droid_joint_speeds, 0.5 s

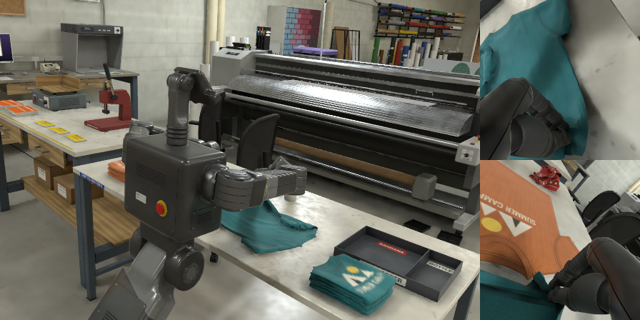R joints 83 -2 -97 44 124 -31 -46, 610 164 70, 11 28 -95, 34 89 30, 0, tips 15 42 126, 20 55 127, 2 48 126, -12 47 122, -27 49 109. L joints 86 57 -93 123 88 -62 -15, 352 163 68, -5 24 -97, -17 95 25, 0, tips 13 -41 125, 17 -54 126, 4 -52 125, -13 -47 122, -28 -49 109. Torso joints 281. Base. Camera -770 -941 778, 71 63 -31, 68 -74 6

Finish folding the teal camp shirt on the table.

[0.00, 0.00, -0.09, 0.02, -0.09, 0.04, 0.17, 0.99, 0.000, 0.000, 0.000, 0.000, 0.000, 0.000, 0.000, 0.000, 0.000, 0.000, 0.000, 0.000, 0.000, 0.000, 0.000, -0.06, -0.04, -0.03, -0.03, -0.08, 0.05, 0.03, 1.00, 0.000, 0.000, 0.000, 0.000, 0.000, 0.000, 0.000, 0.000, 0.000, 0.000, 0.000, 0.000, 0.000, 0.000, 0.000, 0.001, 0.000, 0.000, 0.000]
